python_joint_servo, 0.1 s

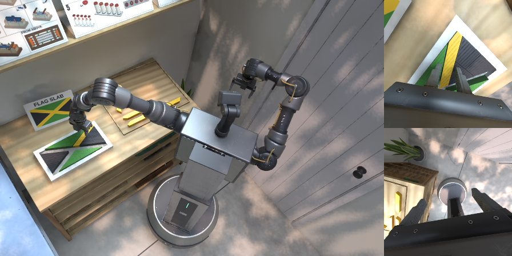R joints 139 3 -113 99 -61 45 -172, 456 -25 274, 0 0 -100, 0 -100 0, 110. L joints 32 139 -113 105 -18 26 -118, -86 700 72, 0 0 -100, -4 -100 0, 33. Torso joints 681. Base. Camera -751 62 1574, 54 5 -84, 35 -92 17
right.servo_j([2.422, 0.045, -1.972, 1.722, -1.073, 0.788, -3.008])
right.gripper.move(0.110)
left.servo_j([0.562, 2.430, -1.965, 1.838, -0.317, 0.447, -2.061])
left.gripper.move(0.033)
torso.move(0.681)
base.move(0.000, 0.000, 0.000)

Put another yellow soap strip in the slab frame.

right.servo_j([2.422, 0.043, -1.972, 1.721, -1.074, 0.789, -3.008])
left.servo_j([0.551, 2.441, -1.956, 1.838, -0.319, 0.463, -2.062])
